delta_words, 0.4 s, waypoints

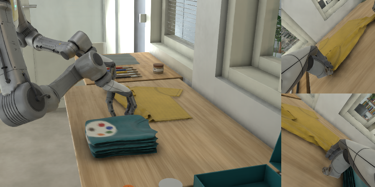R -72 501 1203, 0 100 0, 96 0 27, 33, tips 15 26 134, 25 76 135, 6 75 135, -11 75 131. L -150 487 1544, 9 100 1, -100 9 -1, 0, tips 17 -40 135, 25 -54 136, 8 -54 136, -11 -52 132. Base. Camera 532, 0 33 94, 100 -1 0

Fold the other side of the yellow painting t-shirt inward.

R right 14 up 22 away 4 tipaway 0 close 12t500507499i500496499m500497499r500499500 L right 0t503475490i496513495m499507496r500500500 B500500500
